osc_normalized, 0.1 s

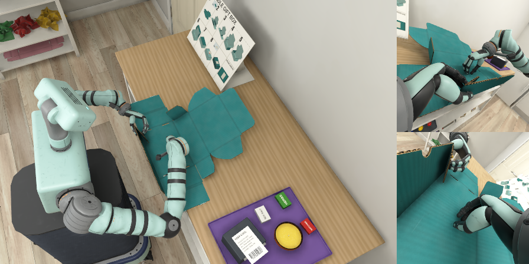R 436 51 855, -5 2 -100, 11 99 1, 9, tips 14 28 104, 18 50 105, 3 50 105. L 328 155 890, -10 -92 -39, -99 11 0, 14, tips 13 -24 104, 18 -49 104, 4 -51 105. Base. Camera 313 -709 2202, 17 51 -84, 95 -30 1

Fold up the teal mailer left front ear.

[0.000, 0.000, 0.000, 0.000, 0.000, 0.000, 0.32, 0.000, 0.000, 0.000, 0.000, 0.000, 0.000, 0.000, 0.000, 0.000, 0.000, 0.000, 0.000, 0.000, 0.000, 0.000, 0.66, 0.008, 0.015, -0.001, 0.000, 0.000, 0.000, 0.000, 0.000, 0.000, 0.000, 0.000, 0.000]
